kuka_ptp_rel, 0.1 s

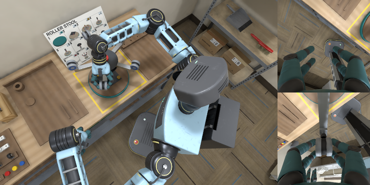R joints 104 32 -92 93 -58 80 35, 443 -20 1110, -18 39 -90, -91 -42 0, 31, tips 18 -24 130, 19 24 130, -19 24 131, -19 -24 131. L joints 97 67 -74 116 -77 108 -35, 402 273 1124, 0 0 -100, 6 -100 0, 45, tips 18 30 131, 19 -31 131, -19 -31 131, -19 31 131. Torso joints 732. Base. Camera 217 240 1861, 5 -36 -93, -93 -36 9

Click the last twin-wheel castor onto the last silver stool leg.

R: PTP_REL {A1 -0.29, A2 0.05, A3 -0.18, A4 0.16, A5 -0.25, A6 -0.33, A7 -0.07}
R: GRIP(16.7)
L: GRIP(44.6)
